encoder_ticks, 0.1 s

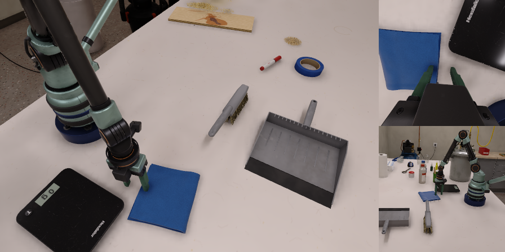R joints 20 24 133 22 56, 291 -104 920, 1 0 -100, -97 -25 -1, 44. Camera 539 -267 1494, -30 56 -77, 87 49 1
2271,2320,3564,2301,2683,44

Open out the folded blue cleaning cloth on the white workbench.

2269,2281,3568,2337,2685,44
